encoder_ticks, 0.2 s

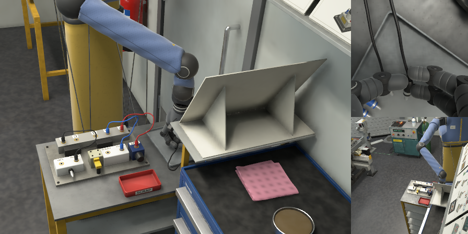R joints 80 26 -106 67 -68 2 -68, 887 -203 25, -5 4 -100, -94 -34 3, 1, tips 0 -14 158, 15 7 158, -15 12 160. Torso joints 908. Base. Camera 1937 -1088 1116, -63 52 -57, 60 80 6
2955,2344,843,2810,1272,2076,1276,1,0,-14,158,15,7,158,-15,12,160,908,0,0,2048

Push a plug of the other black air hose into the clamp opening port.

2954,2357,844,2853,1273,2063,1302,0,0,-3,152,15,2,155,-15,0,155,912,0,0,2048
